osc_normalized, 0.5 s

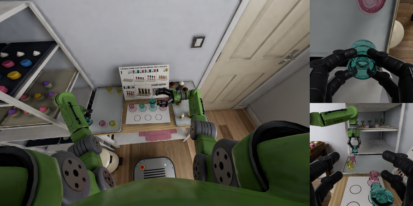R 517 -69 241, 1 100 0, 100 -1 0, 66, tips 18 -41 146, 18 41 146, -18 41 146, -18 -41 146. L 462 468 111, 1 10 -99, -100 1 -1, 14, tips 19 15 146, 18 -14 146, -18 -16 146, -18 20 146. Base. Camera 104 -6 814, 54 -5 -84, -9 -100 0

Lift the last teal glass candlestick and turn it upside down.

[0.000, 0.000, 0.000, 0.000, 0.000, 0.000, -0.05, 0.000, 0.000, 0.000, 0.000, 0.000, 0.000, 0.000, 0.000, 0.000, 0.000, 0.000, 0.000, 0.070, -0.384, 0.218, -0.360, 0.000, 0.001, 1.00, 0.000, 0.000, 0.000, 0.000, 0.000, 0.000, 0.000, 0.000, 0.000, 0.000, -0.006, -0.003, 0.000, 0.000, 0.000]
